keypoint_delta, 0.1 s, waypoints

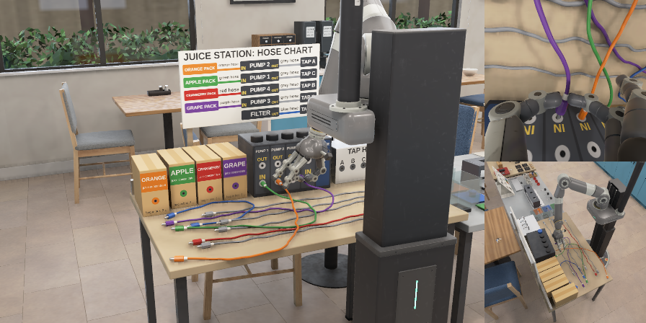R 210 632 1840, -25 97 6, -87 -20 -45, 7, tips 0 -17 158, 30 94 176, 0 13 160, -30 106 171. Base. Camera 1508, -1 29 96, 100 2 0

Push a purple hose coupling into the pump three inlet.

R487528519492499497505501503t500517489i500500500m500473481r500500500 B500500499
